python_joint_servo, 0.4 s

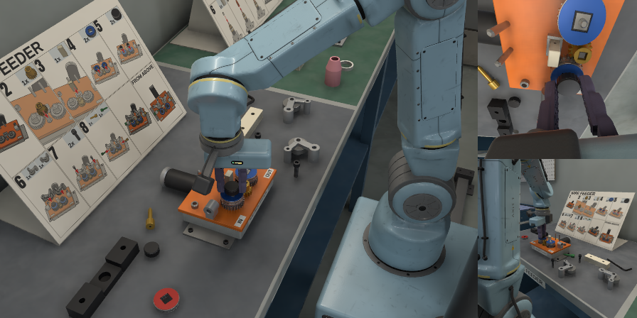R joints -13 5 24 116 -22 70 88, 362 212 84, 0 0 -100, -94 -35 0, 24. Torso joints 356. Camera 63 773 698, 33 -68 -66, -91 -41 -3
arm.servo_j([-0.223, 0.087, 0.417, 2.026, -0.377, 1.219, 1.533])
arm.gripper.move(0.024)
torso.move(0.356)

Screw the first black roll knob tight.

arm.servo_j([-0.257, 0.075, 0.354, 2.037, -0.365, 1.216, 2.229])
arm.gripper.move(0.016)
